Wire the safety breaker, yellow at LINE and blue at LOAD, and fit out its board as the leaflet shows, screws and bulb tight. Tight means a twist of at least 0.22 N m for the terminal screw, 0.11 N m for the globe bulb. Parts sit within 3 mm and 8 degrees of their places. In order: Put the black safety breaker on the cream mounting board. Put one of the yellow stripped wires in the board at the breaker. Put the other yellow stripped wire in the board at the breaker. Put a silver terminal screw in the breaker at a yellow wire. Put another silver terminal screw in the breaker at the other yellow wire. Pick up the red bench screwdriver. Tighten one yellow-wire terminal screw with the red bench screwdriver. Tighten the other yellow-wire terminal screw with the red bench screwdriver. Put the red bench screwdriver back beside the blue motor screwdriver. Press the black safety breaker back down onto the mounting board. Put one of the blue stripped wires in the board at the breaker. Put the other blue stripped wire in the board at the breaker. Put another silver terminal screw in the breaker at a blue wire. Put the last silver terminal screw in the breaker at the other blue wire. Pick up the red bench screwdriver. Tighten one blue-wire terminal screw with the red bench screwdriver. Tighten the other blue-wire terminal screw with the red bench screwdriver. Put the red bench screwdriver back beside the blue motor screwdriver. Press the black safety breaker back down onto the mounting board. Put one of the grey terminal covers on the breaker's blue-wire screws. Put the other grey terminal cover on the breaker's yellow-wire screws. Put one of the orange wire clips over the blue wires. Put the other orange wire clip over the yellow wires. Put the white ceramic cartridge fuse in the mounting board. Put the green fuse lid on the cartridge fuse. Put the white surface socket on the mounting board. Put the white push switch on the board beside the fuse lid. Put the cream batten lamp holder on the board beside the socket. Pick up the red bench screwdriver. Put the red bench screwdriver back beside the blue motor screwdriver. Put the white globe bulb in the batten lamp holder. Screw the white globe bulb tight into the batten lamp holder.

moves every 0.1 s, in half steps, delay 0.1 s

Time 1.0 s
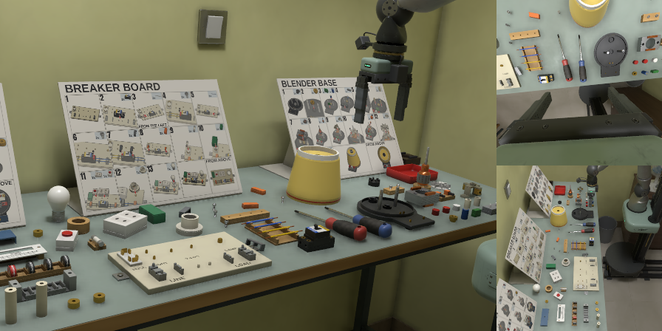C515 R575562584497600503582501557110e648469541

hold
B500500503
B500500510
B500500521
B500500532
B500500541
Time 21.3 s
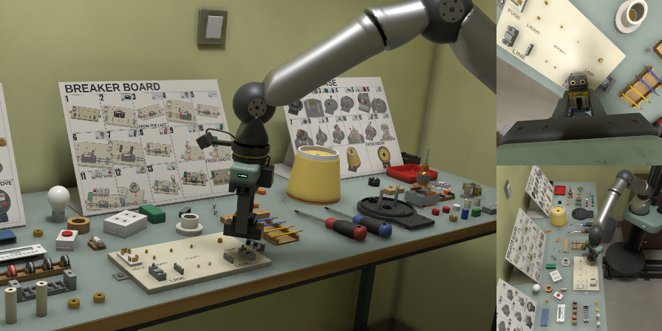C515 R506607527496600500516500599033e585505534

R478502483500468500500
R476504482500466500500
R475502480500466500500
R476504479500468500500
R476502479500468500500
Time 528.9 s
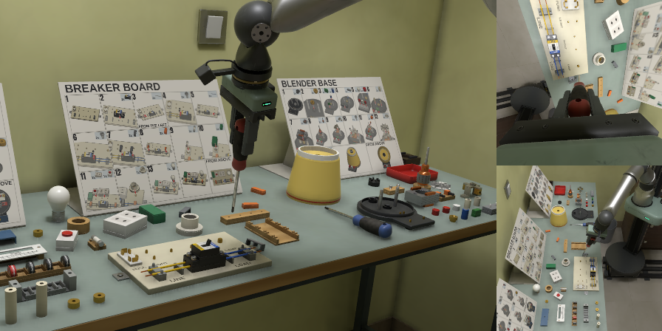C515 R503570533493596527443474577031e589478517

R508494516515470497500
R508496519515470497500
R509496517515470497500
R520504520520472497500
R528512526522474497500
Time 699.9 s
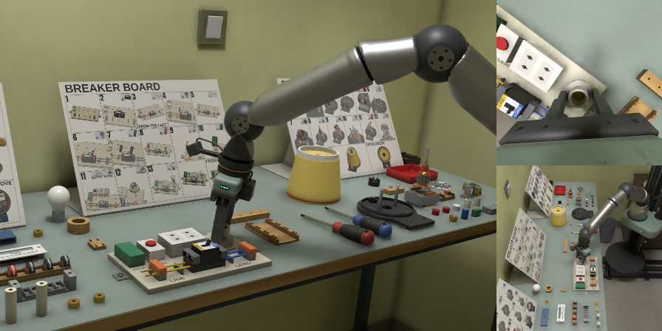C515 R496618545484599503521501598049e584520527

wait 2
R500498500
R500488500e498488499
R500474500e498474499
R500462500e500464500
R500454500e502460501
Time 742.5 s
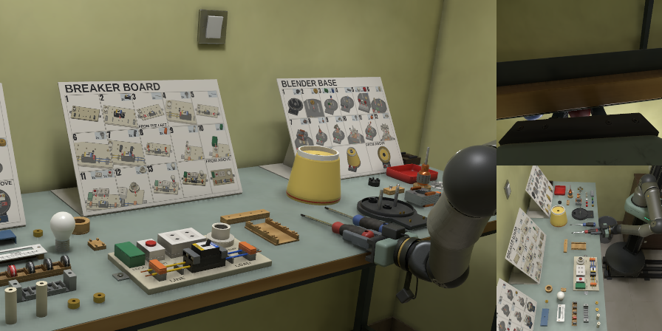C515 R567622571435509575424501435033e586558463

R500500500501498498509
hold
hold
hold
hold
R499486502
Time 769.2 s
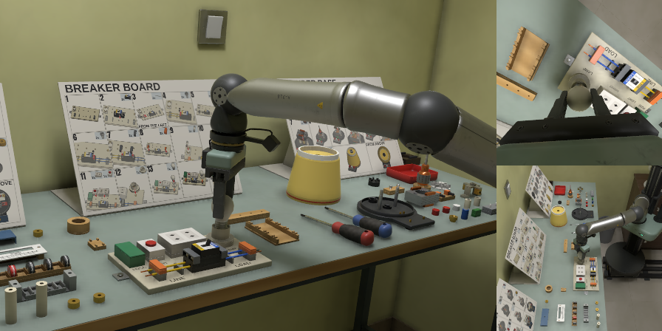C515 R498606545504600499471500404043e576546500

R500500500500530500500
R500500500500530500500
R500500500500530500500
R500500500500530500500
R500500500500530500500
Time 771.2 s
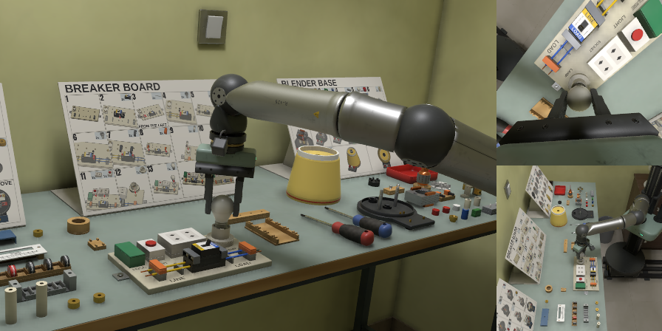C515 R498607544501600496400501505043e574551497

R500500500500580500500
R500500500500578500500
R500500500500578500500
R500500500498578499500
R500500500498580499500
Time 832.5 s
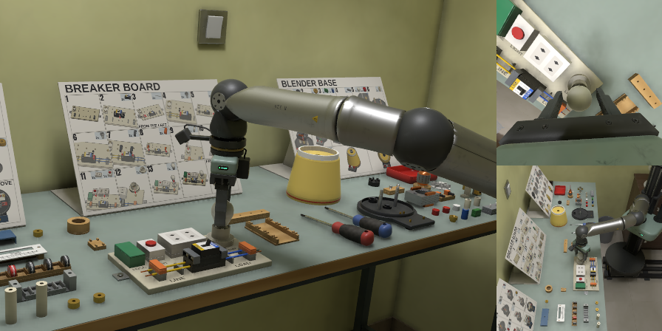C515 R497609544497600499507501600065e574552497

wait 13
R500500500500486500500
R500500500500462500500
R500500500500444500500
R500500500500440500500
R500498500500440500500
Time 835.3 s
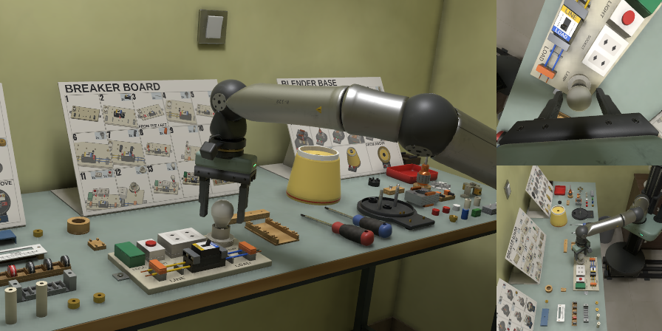C515 R498609544500600496404501528065e575546500

R498500499499440502500
R500500500500440500500
R500500500500440500500
R500500500500440500500
R500500500500440500500
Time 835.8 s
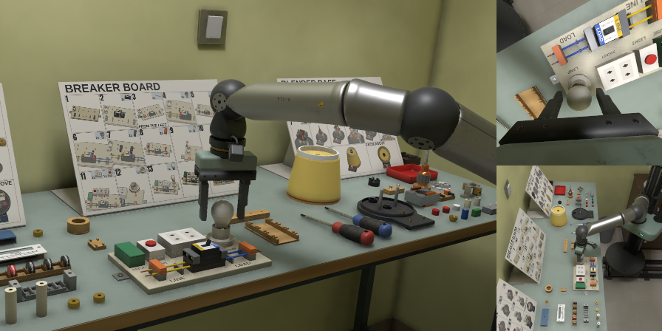C515 R498609544502600497406501465065e576544501

R500500500502440501500
R500500500499440502500
R500500500500440500500
R499500502500440500500
R500500497500440500500
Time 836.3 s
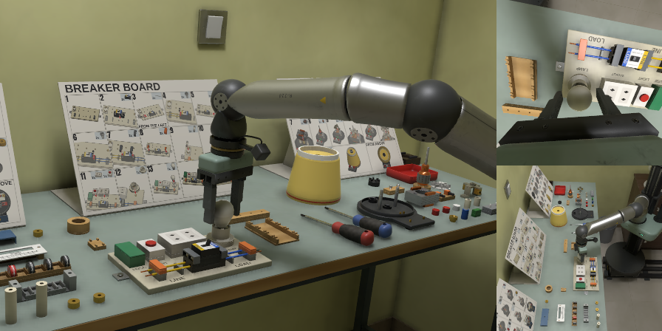C515 R498609545503600498441501419065e577541503

R502500501500440500500
R500500500500440500500
R500500500500454500500
R500500500500478500500
hold
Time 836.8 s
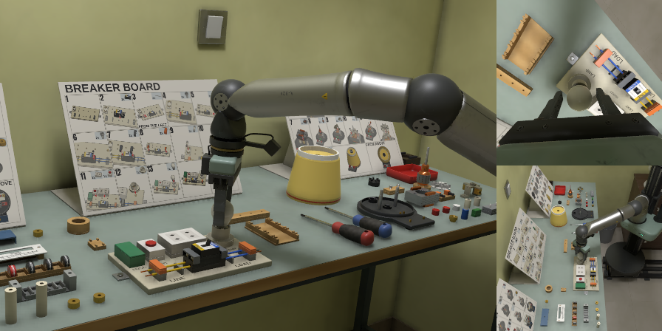C515 R498609545503600500488501401065e578539505

R500500500
hold
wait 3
R500500500500500500496
hold
R500500500500500500496
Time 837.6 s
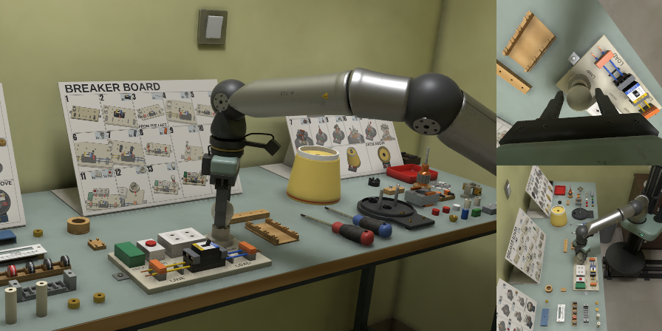C515 R498609545503600500493501400061e578539505

hold
R500500500500500500496
hold
R500500500500500500496
hold
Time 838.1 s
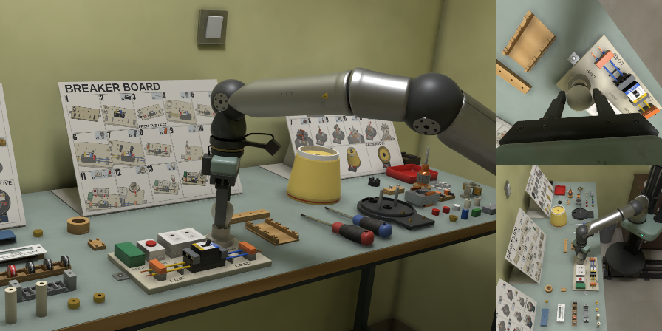C515 R498609545503600500493501400049e578539505

R500500500500500500496
hold
R500500500500500500496
hold
R500500500500500500496
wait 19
R500500500500506500500
R500500500500520500500
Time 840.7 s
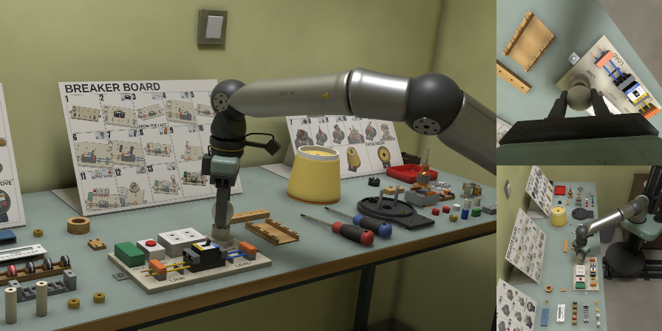C515 R498609545503600500493501400043e578539505

R500500500500528500500
R500500500500530500500
R500500500500530500500
R500500500500530500500
R500500500500530500500
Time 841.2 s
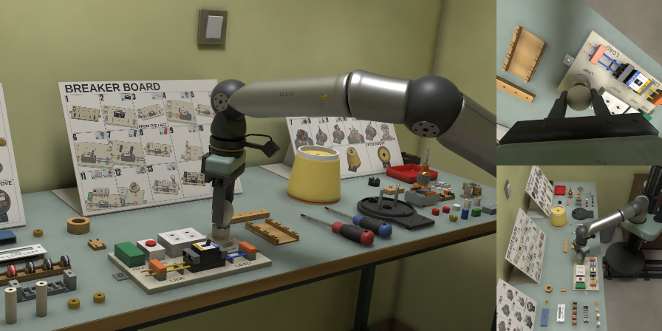C515 R498609545503600499470500405043e577540504

R500500500500530500500
R500500500500532500500
R500500500500532500500
R500500500500530500500
R500500500500530500500
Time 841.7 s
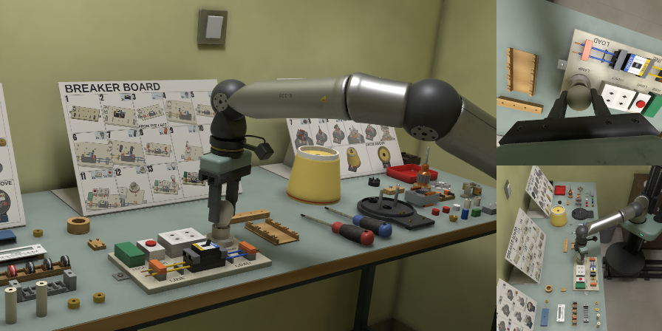C515 R498609545503600498446500416043e577541503

R500500500500530500500
R500500500500530500500
R501500498500530500500
R501500498500530500500
R500500500500530500500
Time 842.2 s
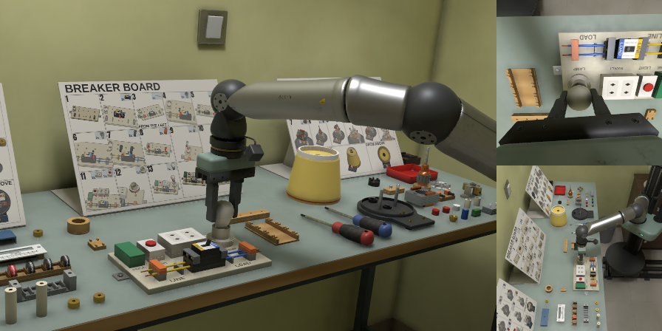C515 R498609545503600497422500437043e577542502

R500500500500530500500
R500500500500524500500
hold
hold
R500500500500506500500
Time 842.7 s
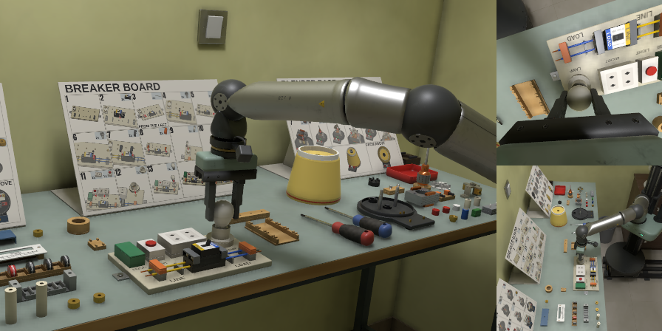C515 R498609544502600497410501456043e576543501

R500500500500532500500
R500502500500558500500
R500502500500570500500
R500502500500572500500
R501500498500574500500
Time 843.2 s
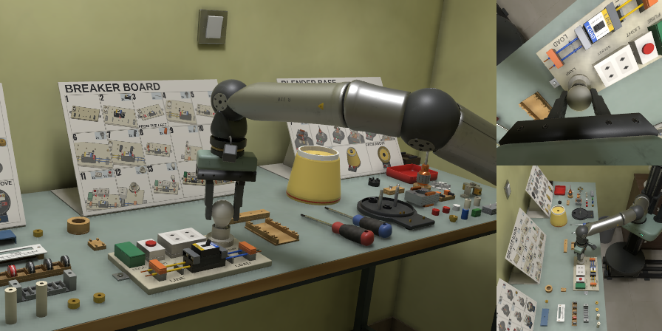C515 R498609544501600496400500491043e576545500

R501500498500574500500
R501500498500572500500
R500500500498572499500
R500500500498572499500
R500500500498574499500
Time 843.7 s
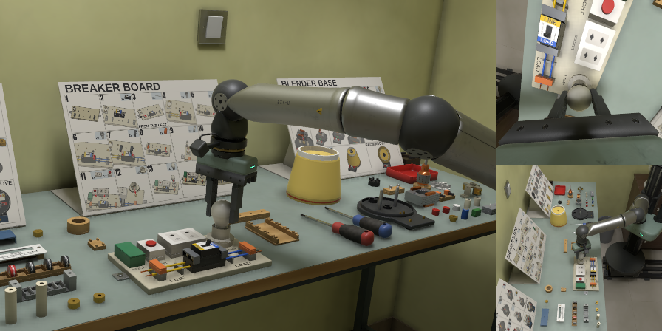C515 R497609544498600497414500552043e575548498

R500500500500574500500
R501500498501572498500
R501502498498572499500
R500502500498572499500
R500502500498568499500
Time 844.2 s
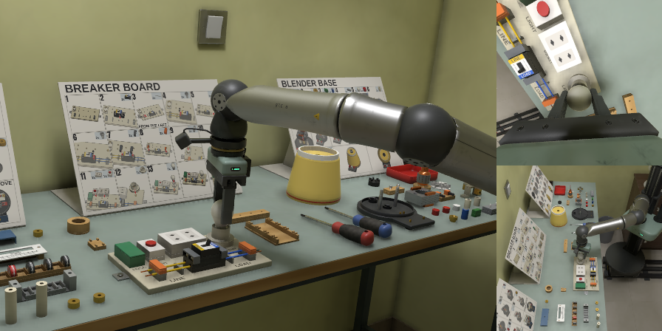C515 R497609544497600498474501597043e574551497

R498500499500542500500
R500500497500514500500
hold
hold
R500500500500500500522
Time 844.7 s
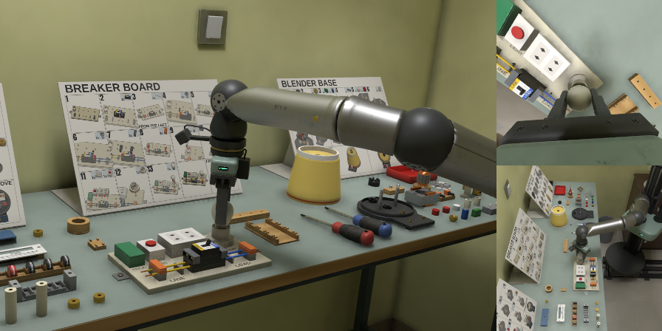C515 R497609544497600500506501600043e574552497

hold
hold
hold
hold
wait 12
R500500500500486500500
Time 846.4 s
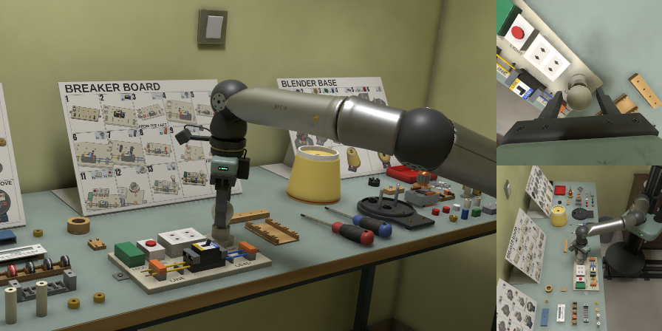C515 R497609544497600500506501600065e574552497

R500500500500462500500
R500500500500444500500
R500500500500440500500
R500498500500440500500
R500500500500440500500
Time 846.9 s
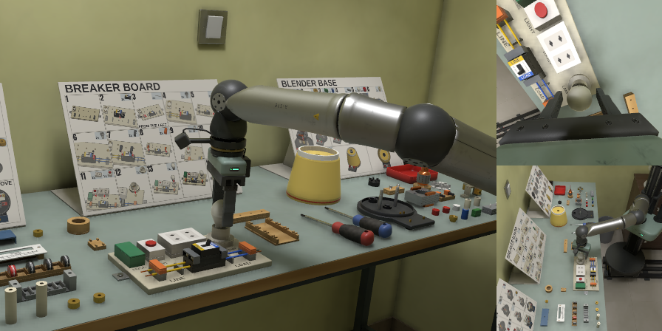C515 R497609544497600498465501594065e574550497

R500500503500440500500
R499500502500440500500
R500500500502440501500
R500500500502440501500
R500500500500440500500
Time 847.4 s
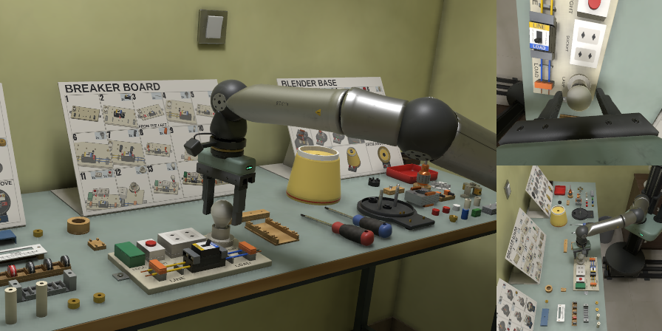C515 R497609544498600497423500563065e575548498

R500500503500440500500
R500500500500440500500
R500500500500440500500
R500500500500438500500
R500500500500440500500
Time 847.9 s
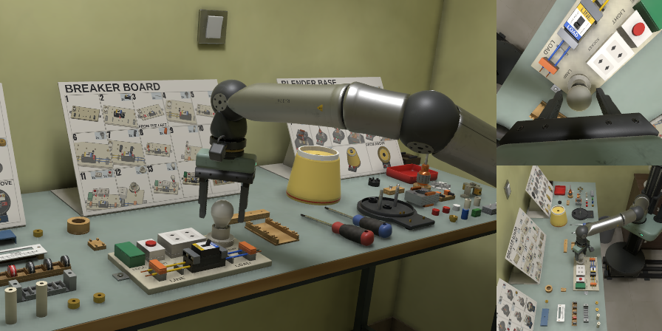C515 R498609544500600497400500505065e576546500

R501500498500440500500
R501500498500440500500
R500498500500440500500
R497500500500440500500
R500500500500440500500
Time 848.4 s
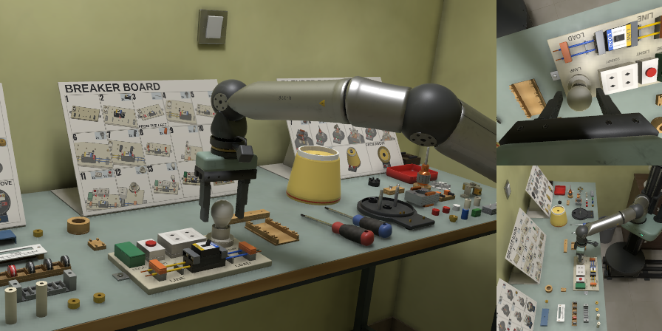C515 R498609545502600497414500449065e577543501

R500500500499440502500
R500500500499440502500
R500500500500440500500
R500500500500440500500
R500500500500440500500
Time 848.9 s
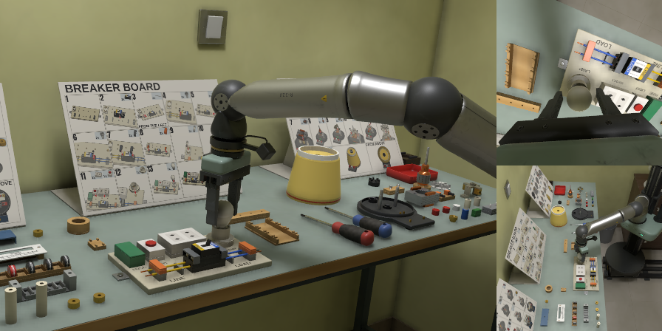C515 R498609545503600498456500410065e577540504

R500500500500440500500
R500500500500452500500
hold
R500500500500496500500
hold
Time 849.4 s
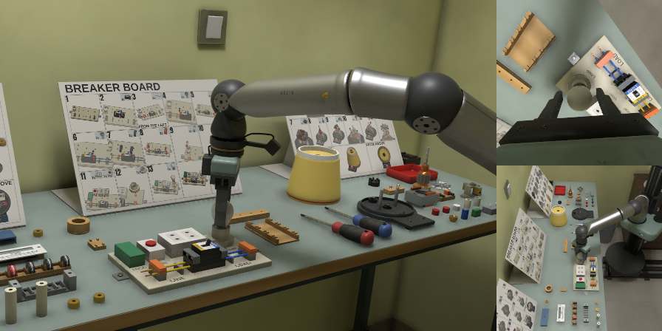C515 R498609545503600500494500400065e578539506

hold
R501500498
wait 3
R500500500500500500496
hold
R500500500500500500496
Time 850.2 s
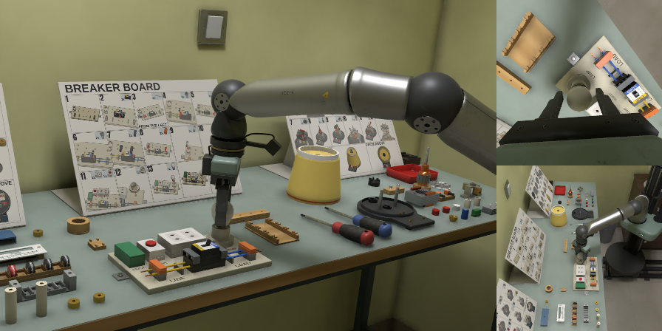C515 R498609545503600500493500400061e578539506

hold
R500500500500500500496
hold
R500500500500500500496
hold
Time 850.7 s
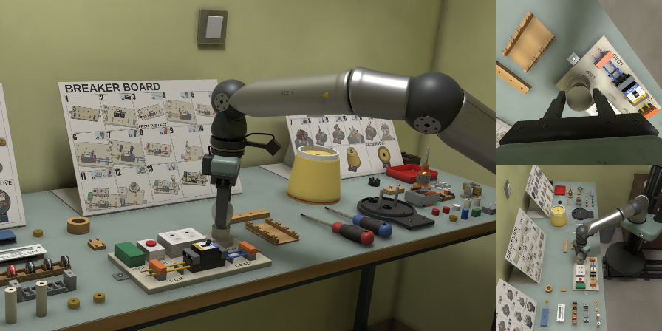C515 R498609545503600500493500400053e578539506

R500500500500500500496
hold
R500500500500500500496
hold
R500500500500500500496
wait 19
R498500499500518500500
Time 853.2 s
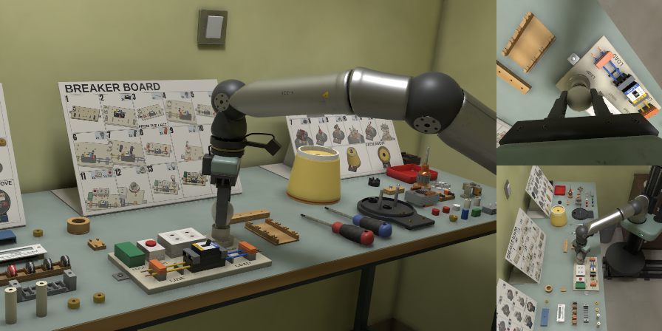C515 R498609545503600500493500400043e578539506

R498500499500550500500
R500500500500570500500
R500502500500564500500
R500500500500546500500
R500500500500532500500
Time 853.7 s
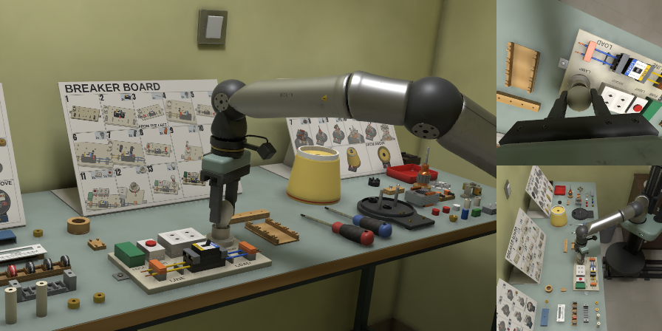C515 R498609545503600498452500412043e577540504

R500500500500526500500
R500500500500526500500
R500500500500526500500
R500502500500526500500
R500502500500526500500
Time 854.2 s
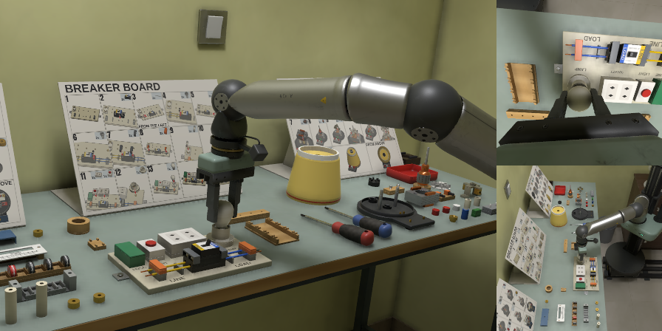C515 R498609545502600498428500430043e577541503

R500502500500526500500
R500500500500538500500
R500500500500558500500
R500500500500572500500
R500500500500578500500
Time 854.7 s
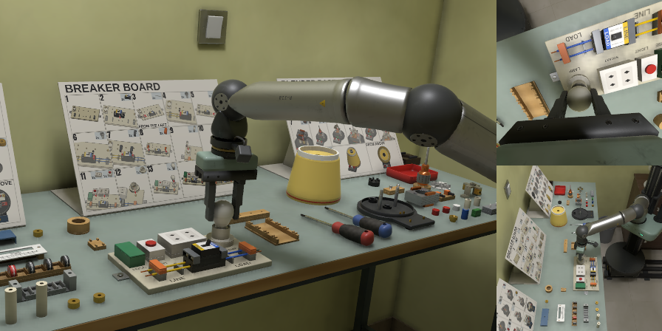C515 R498609544501600497406500465043e577543501

R500500500500578500500
R500502500498578499500
R500502500498578499500
R500502500501578498500
R500502500501578498500
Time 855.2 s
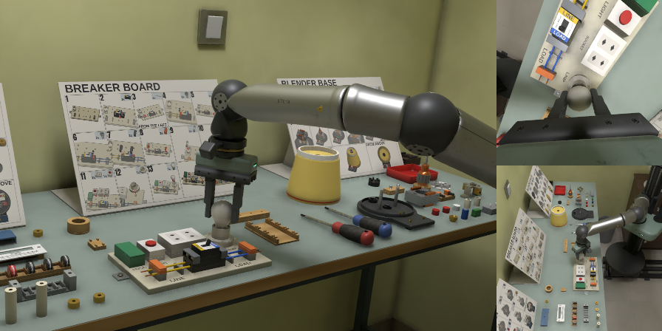C515 R497609544499600496407500538043e576546499

R500500500498578499500
R500500500498578499500
R500500500500578500500
R500500500500578500500
R500500500500578500500
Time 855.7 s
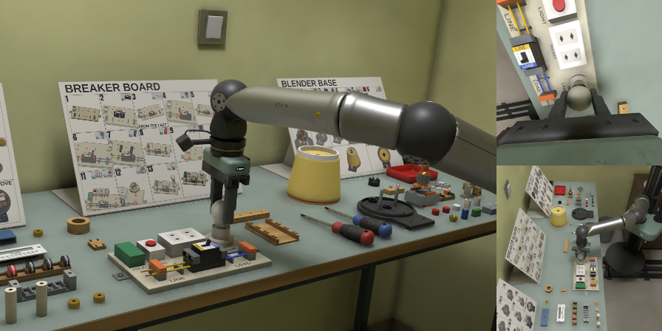C515 R497609544497600498451500587043e575550498

R500502500498578499500
R500502500498560499500
R500502500500528500500
R501502498500508500500
hold
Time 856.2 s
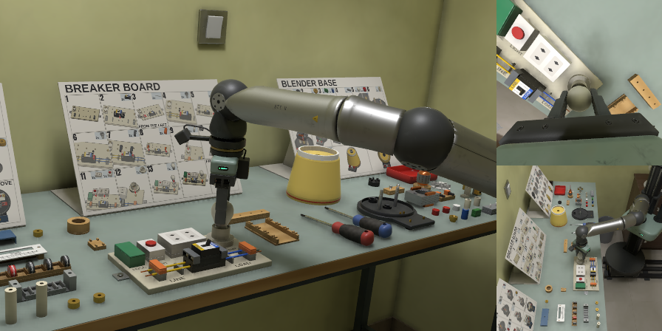C515 R496609544496600500506500600043e574552497

hold
R500500500500500500522
hold
hold
hold
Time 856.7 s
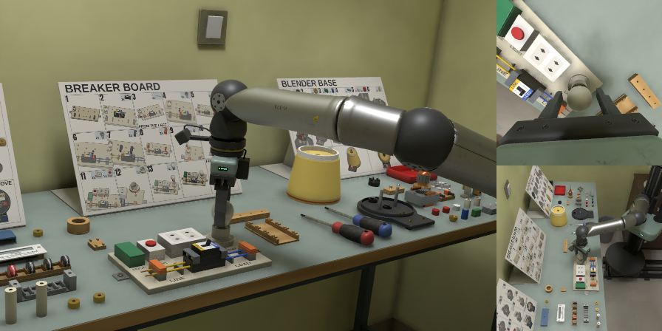C515 R496609544496600500507500600065e574552497

hold
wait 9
R500500500500486500500
R500500500500462500500
R500500500500444500500
R500500500500440500500
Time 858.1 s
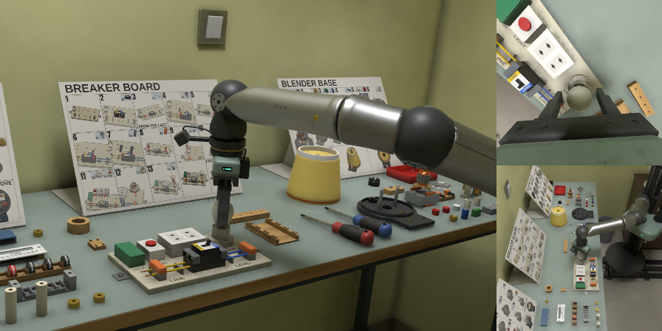C515 R497609544497600499487500599065e574551497

R500500500500440500500
R502500501500440500500
R500500503500440500500
R500500500500440500500
R500500500502440501500
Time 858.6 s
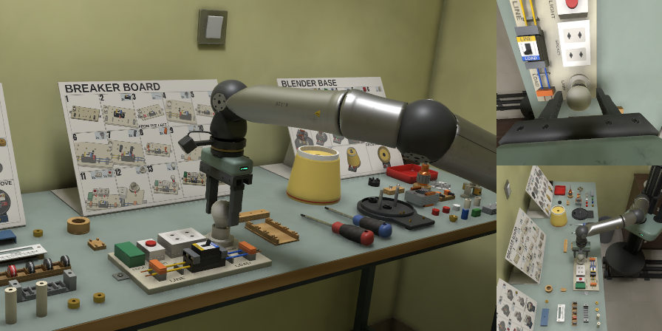C515 R497609544497600497439501580065e575549498

R500498500502440501500
R500500500500440500500
R500500500500440500500
R500500500500440500500
R499500502500440500500
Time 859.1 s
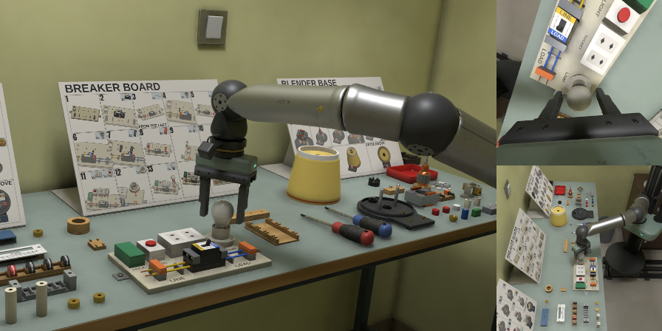C515 R498609544499600497404500528065e576546499

R499500502500440500500
R500500500500438500500
R501500498500438500500
R500500500500440500500
R500500500500440500500
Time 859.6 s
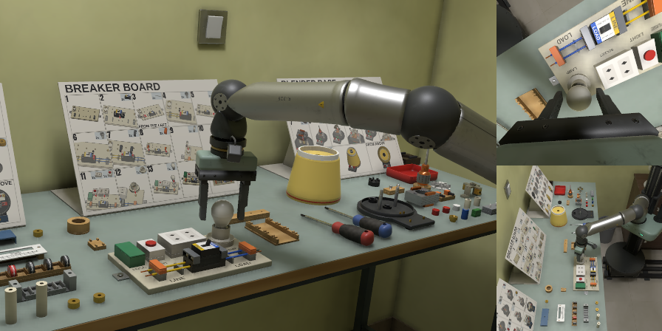C515 R498609544501600497405500470065e576544501

R500500500500440500500
R501500498500440500500
R501498498499440502500
R500500500499440502500
R500500500500440500500
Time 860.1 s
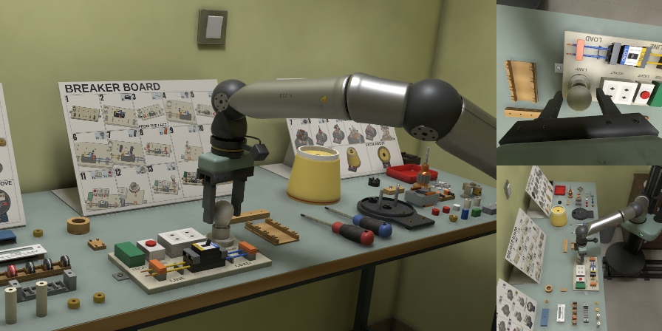C515 R498609545502600497437499422065e577541503

R500500500500440500500
R500500500500440500500
R500500500500440500500
R498500499500454500500
R500498503500478500500
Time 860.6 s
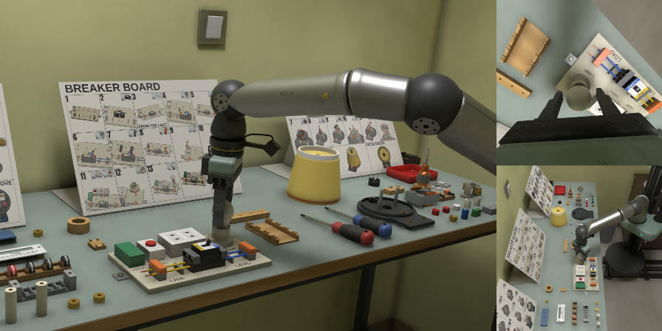C515 R498609545504600499489500401065e578539506

hold
R500500500
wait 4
R501500498500500500496
hold
R500500500502500501496
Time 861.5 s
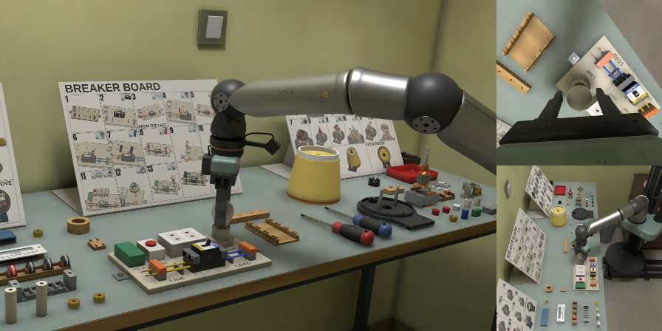C515 R498609545504600499494499400061e578539506

hold
R500500500500500500496
hold
R500500500500500500496
hold
